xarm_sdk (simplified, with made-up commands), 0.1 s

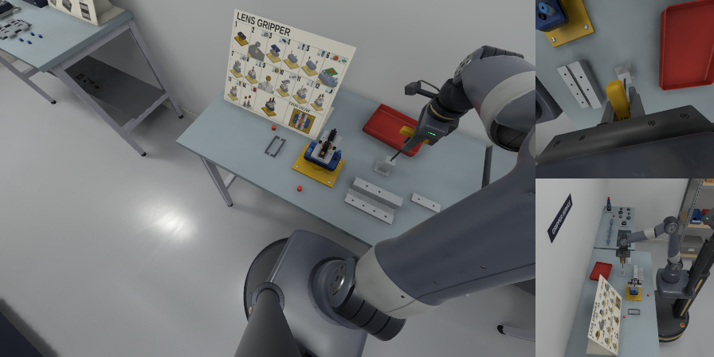R 485 7 146, 0 0 -100, 100 0 0, 17. Base. Head 30 64. Camera -6 184 611, 38 22 -90, 50 -87 0
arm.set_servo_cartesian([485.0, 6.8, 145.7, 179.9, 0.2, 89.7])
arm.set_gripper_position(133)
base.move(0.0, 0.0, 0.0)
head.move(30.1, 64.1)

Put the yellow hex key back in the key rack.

arm.set_servo_cartesian([484.8, 6.7, 140.3, 179.8, 0.2, 89.7])
arm.set_gripper_position(0)
base.move(-0.1, 0.2, 0.0)
head.move(30.0, 64.0)
